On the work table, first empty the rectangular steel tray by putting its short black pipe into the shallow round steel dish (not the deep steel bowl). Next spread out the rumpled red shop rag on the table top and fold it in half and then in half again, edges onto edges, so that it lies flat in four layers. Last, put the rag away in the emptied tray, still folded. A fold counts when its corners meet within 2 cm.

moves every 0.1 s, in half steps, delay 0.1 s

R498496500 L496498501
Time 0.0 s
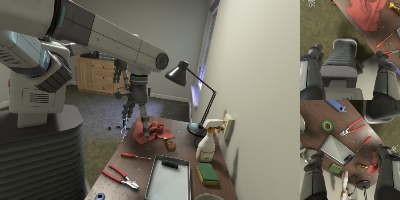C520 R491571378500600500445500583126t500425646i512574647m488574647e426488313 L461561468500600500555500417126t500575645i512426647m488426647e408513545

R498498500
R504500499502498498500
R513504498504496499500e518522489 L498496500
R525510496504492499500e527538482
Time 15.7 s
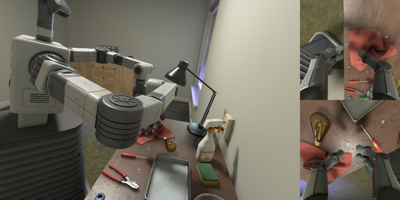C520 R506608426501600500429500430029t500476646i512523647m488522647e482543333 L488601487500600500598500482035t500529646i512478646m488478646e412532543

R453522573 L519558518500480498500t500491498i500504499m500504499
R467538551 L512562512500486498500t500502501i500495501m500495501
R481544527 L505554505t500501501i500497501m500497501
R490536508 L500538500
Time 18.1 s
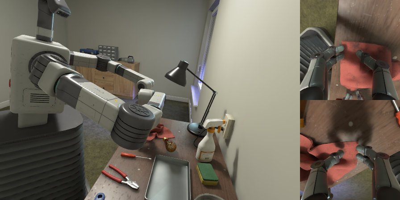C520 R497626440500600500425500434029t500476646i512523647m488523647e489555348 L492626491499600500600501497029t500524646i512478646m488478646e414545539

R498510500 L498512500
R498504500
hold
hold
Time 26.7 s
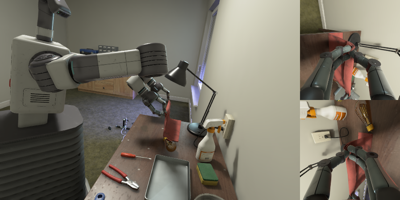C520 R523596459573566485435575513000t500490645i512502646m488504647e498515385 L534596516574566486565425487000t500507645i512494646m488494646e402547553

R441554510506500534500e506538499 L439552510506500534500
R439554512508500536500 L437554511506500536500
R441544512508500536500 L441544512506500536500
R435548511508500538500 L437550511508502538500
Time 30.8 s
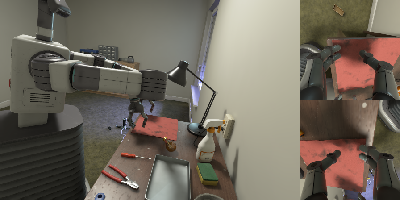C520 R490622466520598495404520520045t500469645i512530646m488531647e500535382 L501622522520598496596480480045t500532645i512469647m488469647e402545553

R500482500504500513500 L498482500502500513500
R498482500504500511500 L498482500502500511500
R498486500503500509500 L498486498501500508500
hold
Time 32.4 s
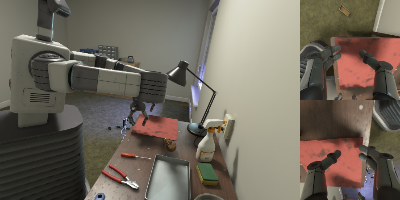C520 R490619466510599498403510520041t500470645i512529646m488529647e500535378 L501620522510600498598490480041t500529645i512471647m488471647e406543549

R490512498501500508500t500504500i500496500m500496500 L487512506501498508500t500496500i500505500m500505500
R488516498503500509500t500502500i500499500m500498500e500508500 L485516507503498509500t500493499i500505499m500506499
R488518498503498509500t500511497i500492498m500491498 L485516506503498509500t500498500i500502500m500502500
R488518498501498506500t500500501i500500501m500499500 L485518506503498509500t500494499i500505499m500505499
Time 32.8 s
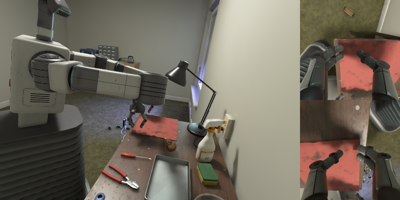C520 R487623466503600499402503519030t500476645i512524646m488523646e500537377 L498623523503600500598497481028t500523645i512477646m488478646e407545548

R490520498501498506500t500508498i500494499m500493498 L489518504501498506500t500502500i500500501m500499500
R492522501t500497501i500501501m500503501 L493522503
R496524499 L496524501t500503501
R496518499 L496518499i500499500
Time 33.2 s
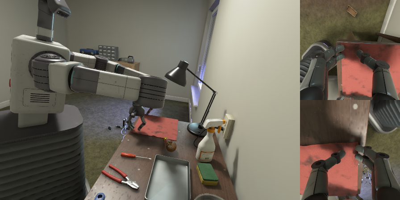C520 R486628466500600499402500518025t500479644i512522646m488520646e500539378 L497628524500600500598500482029t500524645i512477647m488478646e408547547

R498510500t500498501 L496510499
hold
R498502500
hold
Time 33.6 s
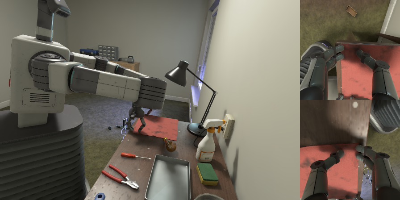C520 R486630465500600500402501518028t500477645i512522646m488522646e500540378 L497629524501600500598499482029t500524646i512477646m488477646e408548546

Rt500499501 Lm500499501
Rt500502501i500499501m500499501 Lt500497500i500502500m500501501
Rt500505500i500496500m500496500 Lt500495500i500505500m500504501
Rt500505500 Lt500495500m500505500
Rt500506500i500495500m500495500 Lt500495500i500505500m500505500
Rt500505500i500496500m500496500 Lt500495500i500505500m500505500
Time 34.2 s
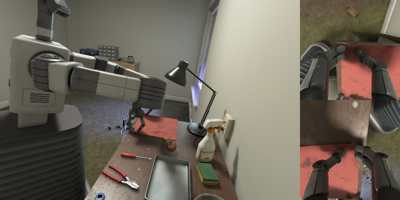C520 R486630466500600500402501518020t500481646i512519646m488519646e500541378 L497629524500600500598500482021t500519646i512482646m488481647e408548546

Rt500505500i500496501m500496501 Lt500495500m500505500
Rt500506499i500496500m500496500 Lt500495500i500504500m500505500
Rt500506500i500495500m500495500 Lt500495500i500504500m500505500
Rt500505500i500495500m500495500 Lt500495500i500504500m500505500
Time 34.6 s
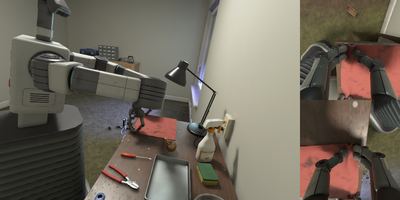C520 R486630466500600500402501518010t500487645i512514646m488514647e500541378 L497629524501600500598499482011t500514646i512486646m488486646e408548546

Rt500505500i500495500m500495500 Lt500495500i500504500m500505500
Rt500506500i500495500m500495500 Lt500495500i500504500m500505500
Rt500501500i500494500m500494500 Lt500494500i500504500m500505500
Rt500501499i500493499m500493499 Lt500494500i500505500m500506500
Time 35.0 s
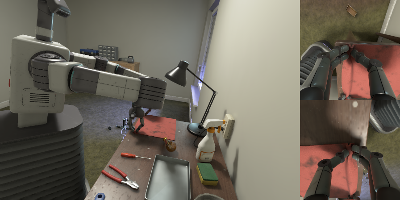C520 R486629466501600500402501518006t500489647i512512647m488512647e500540378 L497629524501600500598499482003t500510646i512489647m488490647e408548546

Ri500497499m500492499 Lt500499499i500505500m500506499
Rm500492499 Li500506500m500504499
Rm500493499 Li500507499m500502499
Rm500493499 Li500507499
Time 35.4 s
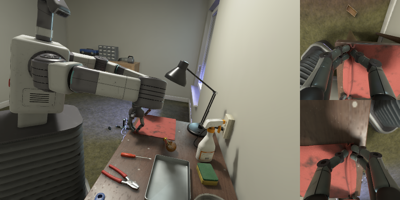C520 R486629466500600500402500518004t500488646i512511647m488507648e500541378 L497629524501600500598499482001t500510646i512492648m488492647e408548546

Rt500512495i500490496m500491495 Lt500493497i500506497m500506497
Rt500523488i500482491m500483490 Lt500482491i500513493m500514493
Rt500530482i500475487m500477486 Lt500473484i500521488m500521489
Lt500472482i500523487m500523488
Ri500477488 Lt500473483
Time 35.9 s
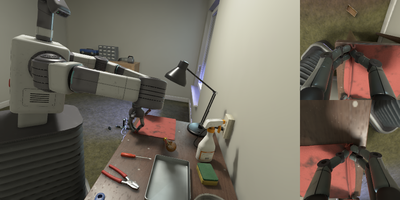C520 R486630466500600500402500518000t500490645i512508646m488504646e500541378 L497630524500600500598500482000t500508645i512494647m488494646e408548546

hold
Ri500478489
L498502502
R498500498
R498494498 L498494502
R498484498i500478488 L498484502
R498466498t500526484 L498466502e504480501
R496448499 L496448501500500500500
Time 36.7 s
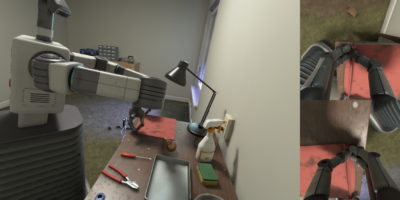C520 R486629466500600499402500518000t500491644i512505645m488505646e500540378 L497629524500600500598500482000t500508645i512494646m488495646e408547547

R488440500 L487440502
R479444503 L477442504
R467444504 L466444508
R458448509 L458448509
